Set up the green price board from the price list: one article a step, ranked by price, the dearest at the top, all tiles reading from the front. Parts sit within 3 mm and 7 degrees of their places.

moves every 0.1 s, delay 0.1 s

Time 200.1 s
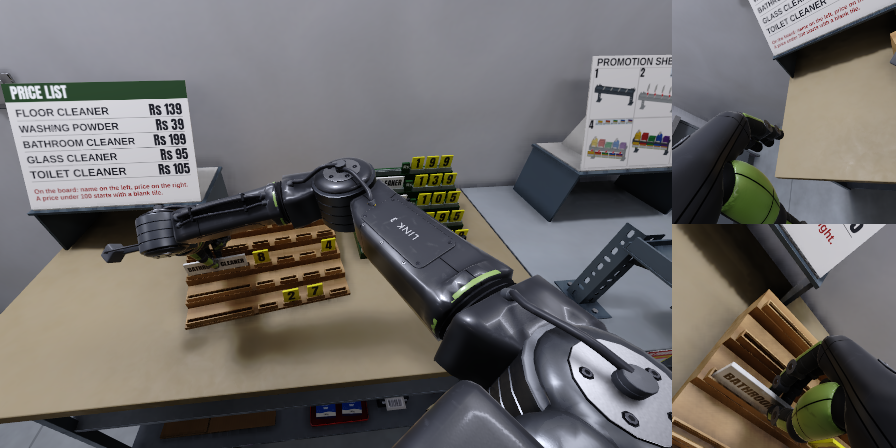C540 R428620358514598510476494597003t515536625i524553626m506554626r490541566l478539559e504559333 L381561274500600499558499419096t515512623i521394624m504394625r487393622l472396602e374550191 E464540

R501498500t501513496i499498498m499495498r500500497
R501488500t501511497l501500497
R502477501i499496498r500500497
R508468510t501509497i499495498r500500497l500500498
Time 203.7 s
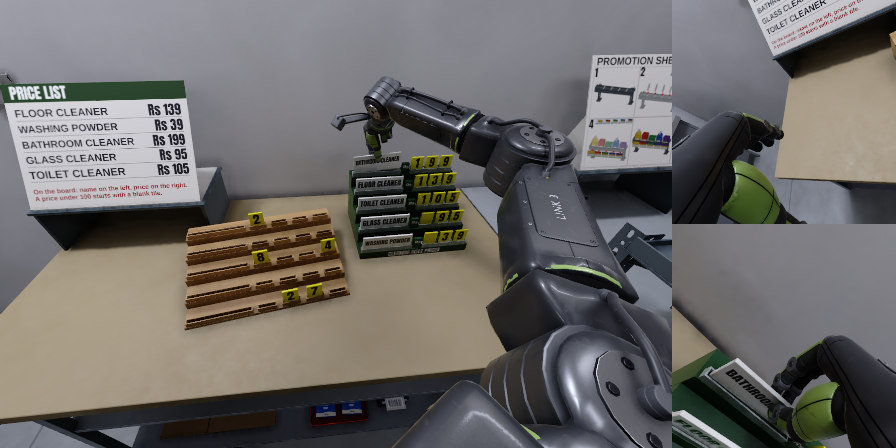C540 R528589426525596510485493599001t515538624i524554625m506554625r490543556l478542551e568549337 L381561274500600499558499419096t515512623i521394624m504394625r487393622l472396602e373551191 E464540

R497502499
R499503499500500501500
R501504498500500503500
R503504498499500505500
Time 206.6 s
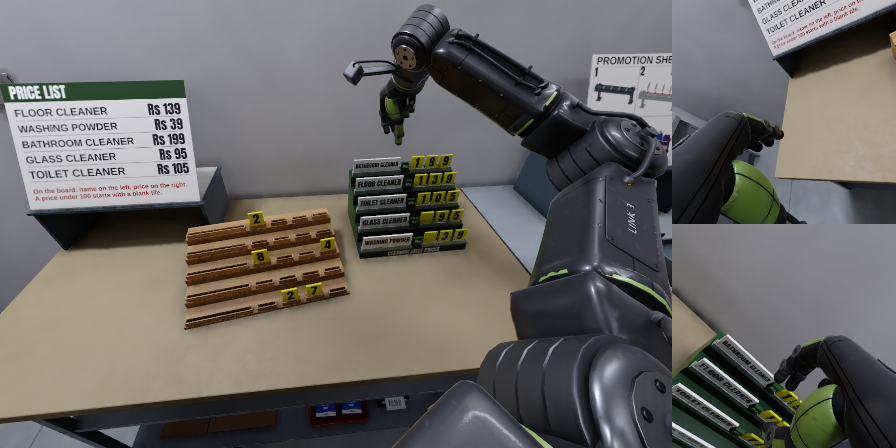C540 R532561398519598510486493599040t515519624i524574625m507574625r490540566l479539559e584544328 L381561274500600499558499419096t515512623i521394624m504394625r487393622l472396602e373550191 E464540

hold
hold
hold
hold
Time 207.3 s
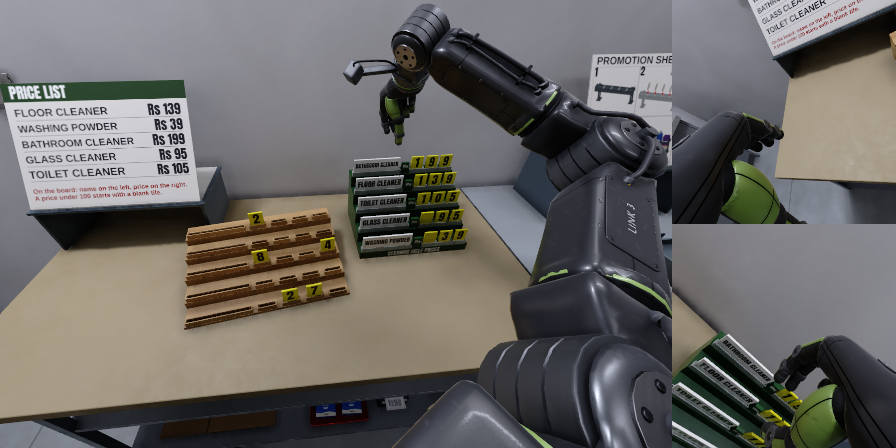C540 R532561398519598509486493599040t515519624i524574625m507574625r490540566l478539559e584544328 L381561274500600499558499419096t515512623i521394624m504394625r487393622l472396602e373550191 E464540

done
